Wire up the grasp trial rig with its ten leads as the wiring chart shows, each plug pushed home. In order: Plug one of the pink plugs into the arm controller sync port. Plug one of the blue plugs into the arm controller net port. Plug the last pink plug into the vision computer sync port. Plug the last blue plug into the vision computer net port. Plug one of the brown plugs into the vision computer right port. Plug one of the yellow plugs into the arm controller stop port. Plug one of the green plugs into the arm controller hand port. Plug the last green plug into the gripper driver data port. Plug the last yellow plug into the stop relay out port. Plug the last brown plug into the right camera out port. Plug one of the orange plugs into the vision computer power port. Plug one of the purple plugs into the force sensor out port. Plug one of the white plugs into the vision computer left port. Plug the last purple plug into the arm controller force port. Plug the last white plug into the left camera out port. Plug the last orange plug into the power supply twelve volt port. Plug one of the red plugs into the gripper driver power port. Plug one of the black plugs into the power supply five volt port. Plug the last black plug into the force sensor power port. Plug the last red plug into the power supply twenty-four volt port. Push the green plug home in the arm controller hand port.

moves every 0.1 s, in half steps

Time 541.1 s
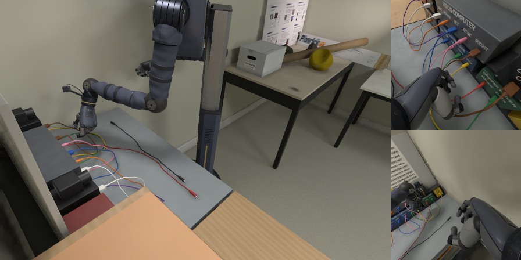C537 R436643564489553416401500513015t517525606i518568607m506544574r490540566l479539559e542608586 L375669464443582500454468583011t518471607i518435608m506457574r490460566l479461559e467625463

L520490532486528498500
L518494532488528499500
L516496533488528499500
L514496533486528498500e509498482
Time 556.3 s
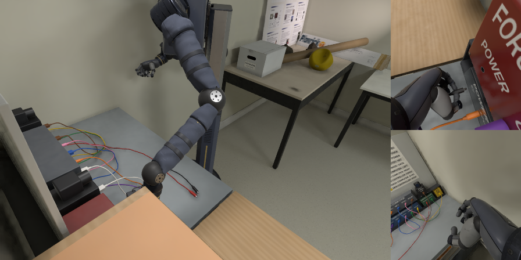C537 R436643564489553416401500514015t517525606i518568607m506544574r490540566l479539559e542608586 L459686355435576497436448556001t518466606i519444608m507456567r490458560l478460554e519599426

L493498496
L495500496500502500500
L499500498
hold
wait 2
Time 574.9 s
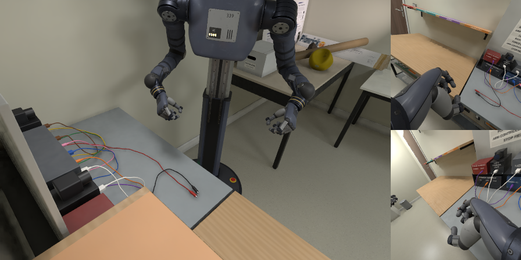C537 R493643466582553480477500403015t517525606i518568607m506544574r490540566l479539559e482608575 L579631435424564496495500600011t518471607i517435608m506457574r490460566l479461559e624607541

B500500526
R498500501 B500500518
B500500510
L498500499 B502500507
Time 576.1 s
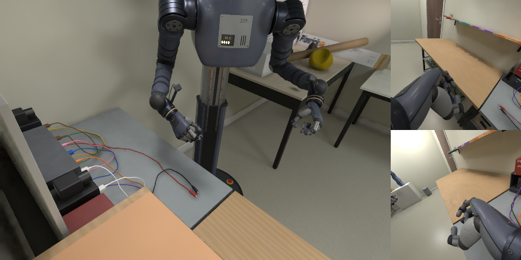C537 R517643433584553509511500401015t517525606i518568607m506544574r490540566l479539559e470608531 L608631432429564471462500592011t518471607i517435608m506457574r490460566l479461559e615607546

B520500535
B511500519
L497498503
hold
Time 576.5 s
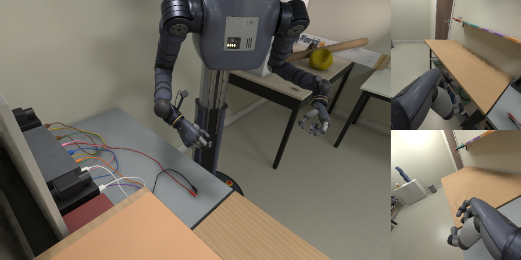C537 R523643425583553515518500402015t517525606i518568607m506544574r490540566l479539559e469608520 L614632431432564466455500590011t518471607i517435608m506457574r490460566l479461559e613607546

hold
hold
hold
hold
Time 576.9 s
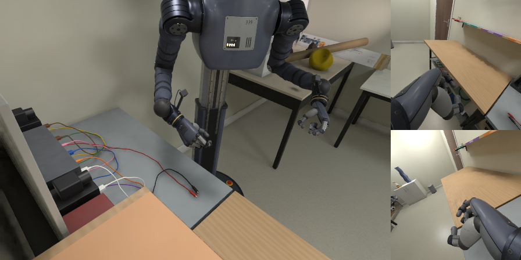C537 R523643426583553515517500402015t517525606i518568607m506544574r490540566l479539559e469608521 L614632431432564466456500590011t518471607i517435608m506457574r490460566l479461559e613607546

R499500502
hold
hold
Rt499499500i499501500
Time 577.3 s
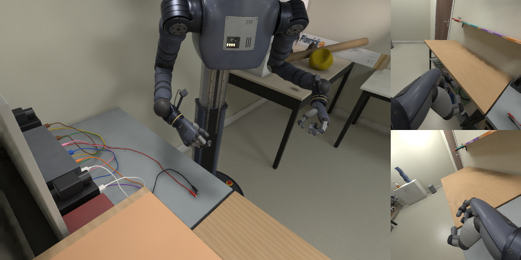C537 R522643426583553515517500401015t517525606i518568607m506544574r490540566l479539559e469608521 L614631432432564466456500590011t518471607i517435608m506457574r490460566l479461559e613607546

R501504498501504502500i499502500e497496503
R501508498501508504500t499496500i499504500e494492507
R500512500503512505500t500497500e491490512
R498516499504516507500t500496500i500504500e494488515
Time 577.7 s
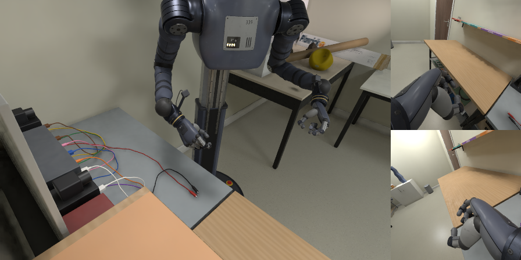C537 R522645426583555511512502401020t516522606i517571607m506544574r490540566l479539559e468607522 L614632431431564466456500590011t518471607i517435608m506457574r490460566l479461559e613607546

R498518499505522512500t499495500i499505500e505486520
R499522498505526514500t500496500e518484524
R501524498506528514500t499493503i499507503e533486524
R501526498507528512500t499496502i499504502e548488523
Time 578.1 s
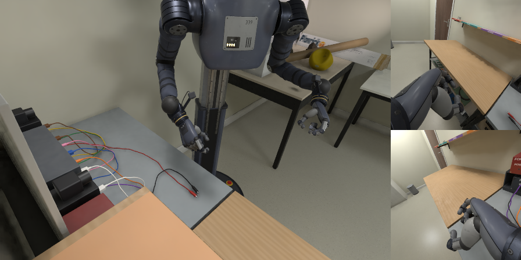C537 R522650425578563498493506400028t516517607i516577608m506544574r490540566l479539559e471604527 L614631431432564466456500590011t518471607i517435608m506457574r490460566l479461559e613607546

R500526500505526512500t499492509i499507508e558490524
R498522499505524514500i499505508e555490519
R501512498504516509500i500504506e505494505
R501504498e450500493
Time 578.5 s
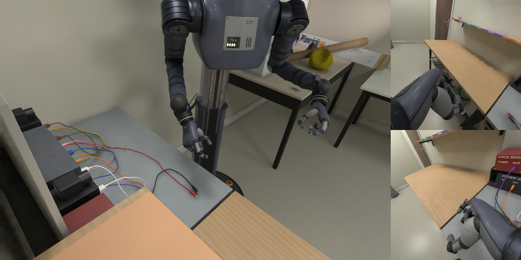C537 R522654424571569488476508403040t515509615i515585617m506544574r490540566l479539559e479602530 L614631432431564466456500590011t518471607i517435608m506457574r490460566l479461559e613607546

Re426502484
Re427500480
Re432498477
Re437498474
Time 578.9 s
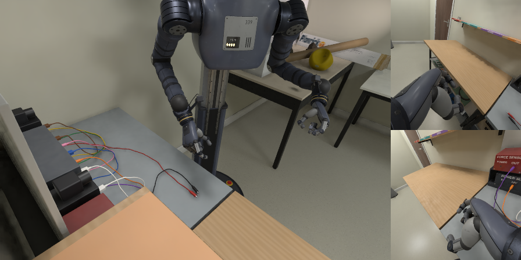C537 R521655424571569488476508403040t515509616i515585617m506544574r490540566l479539559e463602526 L614631431432565466456500590011t518471607i517435608m506457574r490460566l479461559e613607546

Re439498473
R500500500e444498470
Re446496469
Re449496467
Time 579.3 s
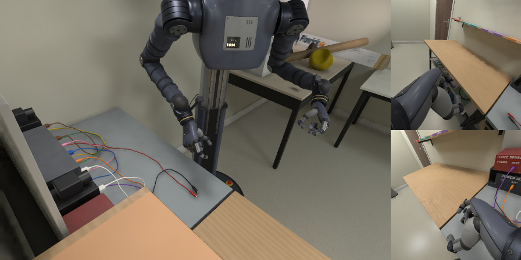C537 R522655424571569488476508403040t515509616i515585617m506544574r490540566l479539559e451601520 L614631431431564466456500590011t518471607i517435608m506457574r490460566l479461559e613607546

R500504500501504502500t500497505i500504506e469500477
R501514498504516507500t501495507e521508508
R501522496505524512500t500496506i500505506
R502526499505526512500t499495504i500504503e583514537
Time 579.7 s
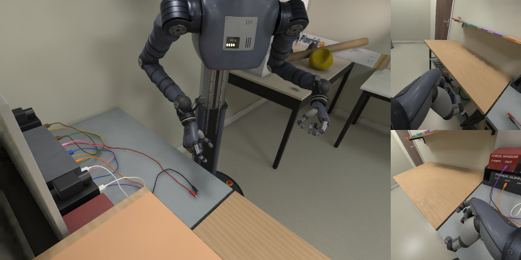C537 R521657423566573483466509407047t516504622i515590624m506544574r490540566l479539559e454603520 L614631431432565466456500590011t518471607i517435608m506457574r490460566l479461559e613607546

R501526498506528514500t500496502i500504502e578512527
R499528496506528514500t501493502i500506501e575510521
R500530494505526514500t500496500i500503500e577510515
R500532494506526514500t499492500i500507500e573512507
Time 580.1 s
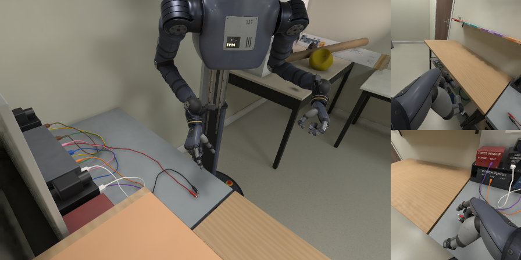C537 R521664422554580473447508416057t516498625i515597626m506544574r490540566l479539559e471605525 L614631431432564466456500590011t518471607i517435608m506457574r490460566l479461559e613607546

R501536496506528514500t499493499i500506499e566512500
R501544496506528514500t500492499i500507499e562514492
R500550494505524512500i500504499e548518482
R498556493504520509500t500497499i500503499e521524470
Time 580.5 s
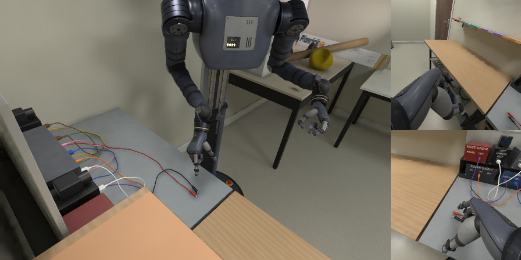C537 R520674421540586468430506429069t515490623i515604624m506544574r490540566l479539559e483608523 L614632432431564466456500590011t518471607i517435608m506457574r490460566l479461559e613607546

R498556493504516507500e495526464
R495550495503510505500t500499500e485524463
R495540496501506502500e481520470
R496530499501504502500e485514477
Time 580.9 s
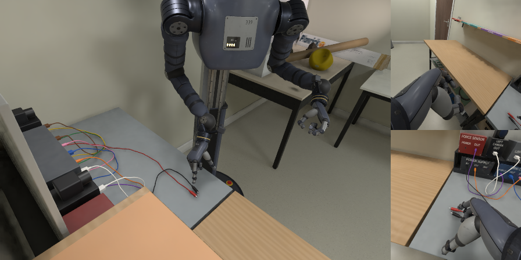C537 R519685420534588466424504435071t515488623i515604624m506544574r490540566l479539559e481613516 L614632431432564466456500590011t518471607i517435608m506457574r490460566l479461559e613607546

R499518502
R500508500e496504493
hold
hold
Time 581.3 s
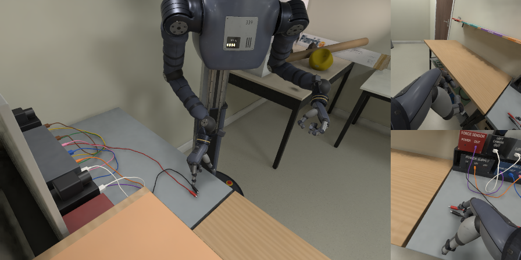C537 R519687420533588466423504436071t515488623i515604624m506544574r490540566l479539559e480615514 L614632432431564466456500590011t518471607i517435608m506457574r490460566l479461559e613607546

hold
hold
R499502498500502500500t500502501i500499500e493502494
R495504495t500505501i500496501e485506488
